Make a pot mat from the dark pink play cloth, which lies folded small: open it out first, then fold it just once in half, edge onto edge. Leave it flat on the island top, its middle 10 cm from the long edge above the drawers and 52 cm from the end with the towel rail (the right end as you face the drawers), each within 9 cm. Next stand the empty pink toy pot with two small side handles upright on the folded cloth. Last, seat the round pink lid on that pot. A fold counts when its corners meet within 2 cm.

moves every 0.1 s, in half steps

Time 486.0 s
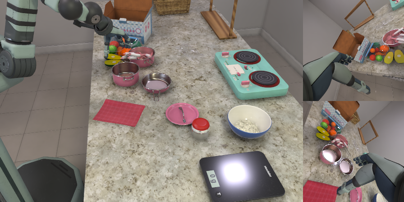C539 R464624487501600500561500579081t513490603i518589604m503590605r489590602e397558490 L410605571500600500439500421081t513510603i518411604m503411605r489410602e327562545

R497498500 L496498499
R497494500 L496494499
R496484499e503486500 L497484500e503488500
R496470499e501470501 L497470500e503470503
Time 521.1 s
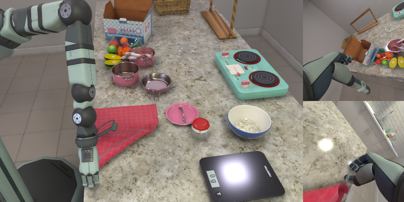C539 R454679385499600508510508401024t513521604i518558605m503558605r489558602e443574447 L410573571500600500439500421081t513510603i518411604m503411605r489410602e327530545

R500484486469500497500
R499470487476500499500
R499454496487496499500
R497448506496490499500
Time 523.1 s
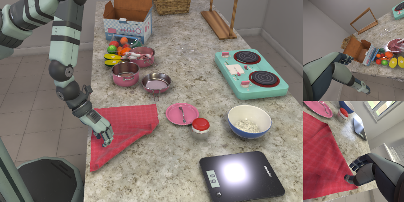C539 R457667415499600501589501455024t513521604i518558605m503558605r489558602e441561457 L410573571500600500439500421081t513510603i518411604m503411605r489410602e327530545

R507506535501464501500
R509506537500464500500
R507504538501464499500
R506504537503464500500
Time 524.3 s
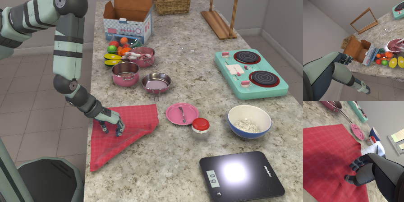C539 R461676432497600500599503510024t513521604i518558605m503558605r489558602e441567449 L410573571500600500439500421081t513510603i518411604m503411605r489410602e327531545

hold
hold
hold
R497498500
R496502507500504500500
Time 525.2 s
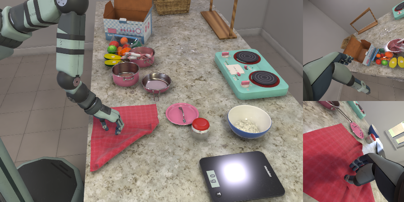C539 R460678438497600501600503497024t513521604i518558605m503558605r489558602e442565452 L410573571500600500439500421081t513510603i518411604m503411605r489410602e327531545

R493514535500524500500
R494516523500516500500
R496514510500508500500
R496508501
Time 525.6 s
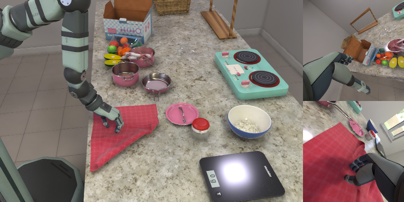C539 R460681443498600501599502485024t513521604i518557605m503557605r489558602e443566455 L410573571500600500439500421081t513510603i518411604m503411605r489410602e327530545

hold
R494504500
R494502500
hold
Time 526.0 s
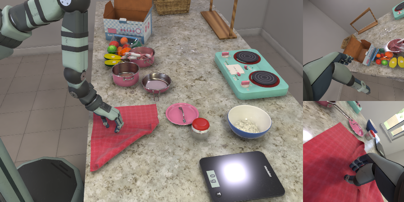C539 R460681443498600501599502485024t513521604i518557605m503557605r489558602e443566455 L410573571500600500439500421081t513510603i518411604m503411605r489410602e327531545

hold
R494500500m500501500
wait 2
Rt500501500r500498500
Rt500504500i500496500m500496500r500495500
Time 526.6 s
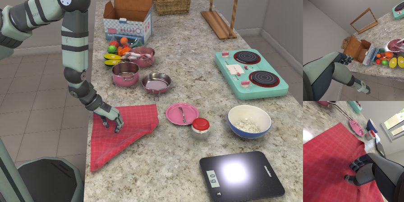C539 R459681443498600501599503485024t513521604i518557605m503558605r489558602e442565456 L410573571500600500439500421081t513510603i518411604m503411605r489410602e327531545

Rr500494500
Rt500504500i500495500m500496500r500494500
Rt500504500i500495500m500496500r500494500
Ri500496500m500496500r500494500
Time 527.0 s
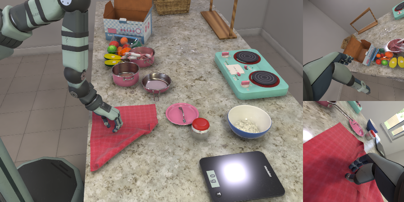C539 R459681443498600501599503485015t513526604i518552605m503553605r489551602e442565456 L410573571500600500439500421081t513510603i518411604m503411605r489410602e327531545

Rt500504500i500495500m500496500r500494500
Rt500504500i500495500m500496500r500494500
Rt500504500i500495500m500496500r500494500
Rt500504500i500495500m500496500r500494500
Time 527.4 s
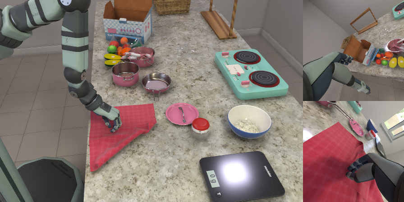C539 R459681443497600501599503485004t513530604i518546605m503548605r489543603e442565456 L410573571500600500439500421081t513510603i518411604m503411605r489410602e327531545

Rt500504500i500495500m500496500r500494499
Rt500504500i500495499m500496500
Rt500504500i500495499m500495500
Rt500505500m500495500
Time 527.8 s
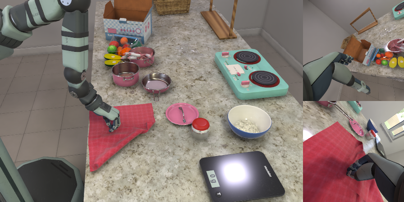C539 R459681443497600501599503485000t513533605i518542605m503543605r489538602e442565456 L410573571500600500439500421081t513510603i518411604m503411605r489410602e327531545

Rt500506500i500496499m500495500
Rt500507500m500496500
Rm500499500
Rt501511497i499493497m500497499
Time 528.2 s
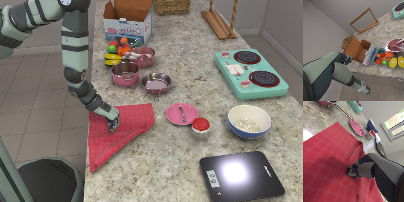C539 R459681443497600501599503485000t512536606i519541605m503539605r489538602e442565456 L410573571500600500439500421081t513510603i518411604m503411605r489410602e327531545

Rt501516495i498490496m500496498
Rt501517494m501495498
hold
R499494499m501496498
R499484499
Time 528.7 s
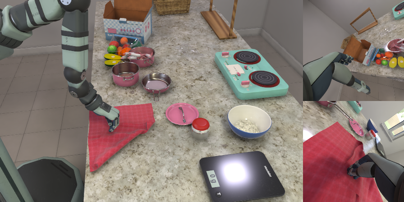C539 R459680443497600501599503485000t512537605i518542605m504538605r489538602e442565456 L410573571500600500439500421081t513510603i518411604m503411605r489410602e327531545

R501472499
R503462497499500499500
R501464496
R500472497t501500500i500499500m500504500r500504500
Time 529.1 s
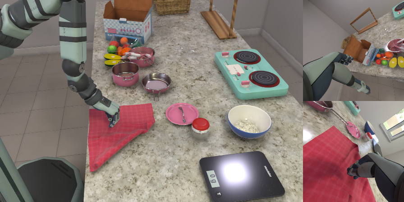C539 R460673443498600500599502485000t512537605i518542605m504538605r489538602e441560460 L410573571500600500439500421081t513510603i518411604m503411605r489410602e327531545

R500484497
Rt501500499
Ri500499500
hold
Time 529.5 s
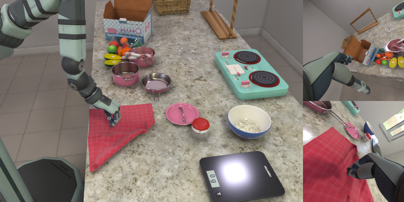C539 R461672442497600500599503485000t512535605i518543606m504541605r489542602e440558460 L410573571500600500439500421081t513510603i518411604m503411605r489410602e327531545

Rt500503499i500498499
Rt500505499m500499500
R494498500i499497499
R494498500
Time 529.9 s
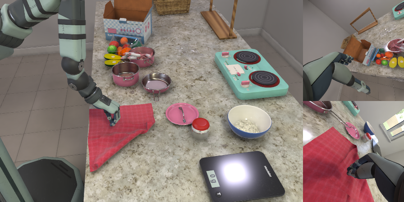C539 R460672442497600500599503485000t512536605i518543606m504541605r489542602e440558460 L410573571500600500439500421081t513510603i518411604m503411605r489410602e327531545

Rt501504499m500500499
Rt501503499i500497499m500500499
Rm499500500
Rm500500501
Rm500499500
Ri500498499
Rt500503499
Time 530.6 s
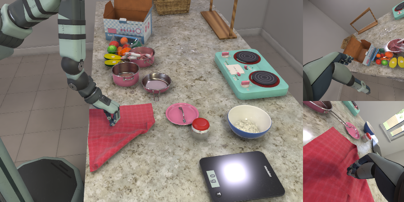C539 R460672442497600500599503485000t512536605i518543606m503541605r489542602e440558460 L410573571500600500439500421081t513510603i518411604m503411605r489410602e327531545

hold
hold
hold
hold
hold
hold
hold
hold
Rt501504499i499497499
hold
hold
Rt500503499
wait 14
Ri500498500
hold
hold
hold
Rt500502499
hold
hold
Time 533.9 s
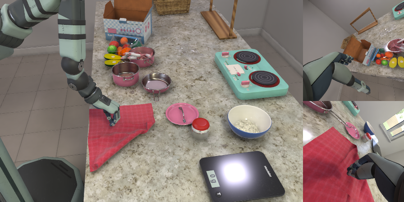C539 R460672442497600500599503485000t512535605i518543606m503541605r489542602e440558460 L410573571500600500439500421081t513510603i518411604m503411605r489410602e327531545

Rt501504499i500497499
hold
hold
hold
Rt500503499i499498499
hold
hold
Rt501504499
hold
hold
hold
Rt500503499
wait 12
R494500500t500502499i500498500m500501500r500501500
R490504501t500496500i500504501m500506501r500507501
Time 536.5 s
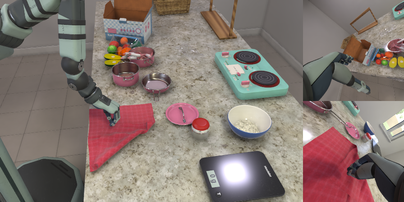C539 R460672442498600500599503485000t512536605i518543606m503541605r489542602e440558460 L410573571500600500439500421081t513510603i518411604m503411605r489410602e327531545

R486508503500498500500t500488500i501512501m500510500r500512501
R483512506500496500500t500484499i500511499m500513500r500515500
R480514506500496497500t500487500i500513500m500513500
R480512503t501493500i499507499r500507500
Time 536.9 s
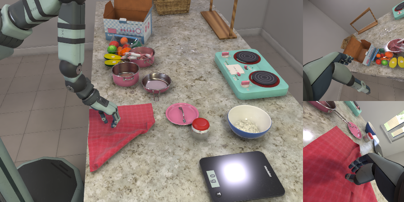C539 R457675443498600500599502487019t512523604i518555606m503554605r489556602e441561458 L410573571500600500439500421081t513510603i518411604m503411605r489410602e327531545

R484508501500498500500
R490506501500498500500
hold
hold
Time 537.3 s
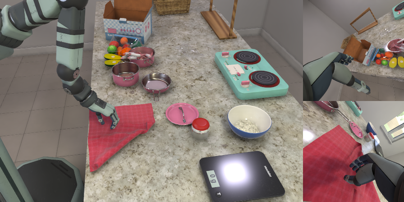C539 R456677444498600500599502488026t513520605i517558605m503559605r489559602e441563455 L410573571500600500439500421081t513510603i518411604m503411605r489410602e327531545

hold
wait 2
R497502500
R497512500
R496518499500498497500
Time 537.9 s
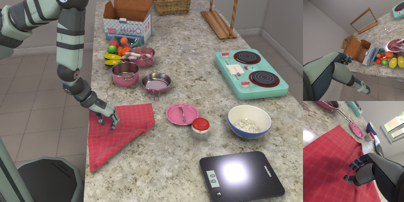C539 R456677444498600500599502488026t513520605i517558605m503559605r489559602e442564455 L410573571500600500439500421081t513510603i518411604m503411605r489410602e327531545

R496520499
R496516499
hold
R496504499
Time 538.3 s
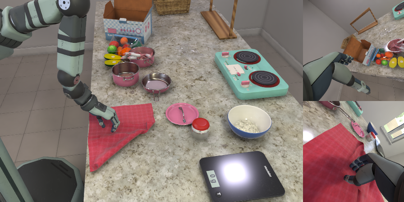C539 R456681444500600500599500489026t513520605i517558605m503558605r489559602e442567452 L410573571500600500439500421081t513510603i518411604m503411605r489410602e327530545

R497502500
hold
hold
hold
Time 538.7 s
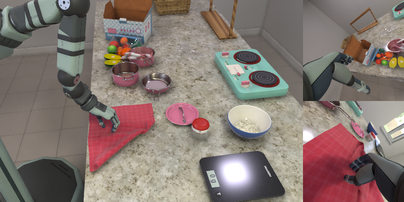C539 R456681444500600500599500489025t513520605i517558605m503558605r489559602e442567452 L410573571500600500439500421081t513510603i518411604m503411605r489410602e327531545

Ri501501501
R496500499i501502501
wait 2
R500502500t500503500i500498500m500499500r500497500
R501502499t500506500i500494500m500495500r500494500
R503502500
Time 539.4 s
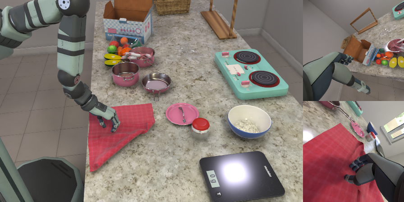C539 R456681444500600500599500489024t513521605i518557605m503558605r489558602e442567452 L410573571500600500439500421081t513510603i518411604m503411605r489410602e327531545

R503502500t500505500i500494500m500495500r500494500
R501502499t500505500i500494500m500495500r500494500
R501502499t500505500i500495500m500495500r500494500
R501502499t500505500i500494500m500495500r500494500
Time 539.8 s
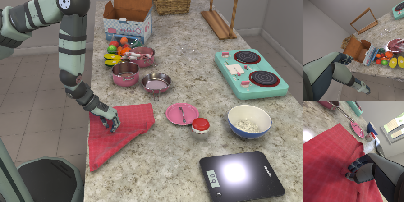C539 R458681443500600500599500489009t513528605i518549606m503550605r489549603e442567453 L410573571500600500439500421081t513510603i518411604m503411605r489410602e327531545

R501502499t500505500i500494500m500495500r500494500
R501502499t500505500i500494500m500495500r500494499
R501502499t500506500i500494499m500495500r500494499
Rt500507499i500494498m500495500r500494500
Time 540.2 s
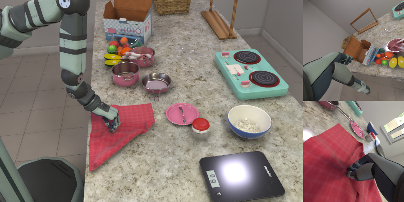C539 R459681443500600500599500489000t513531605i518543606m503545605r489542602e442566453 L410573571500600500439500421081t513510603i518411604m503411605r489410602e327531545

Rt500503499m500495500
Ri499497499m500494500
Rt501507498m500499499
Rt501513496i499495498m500499498
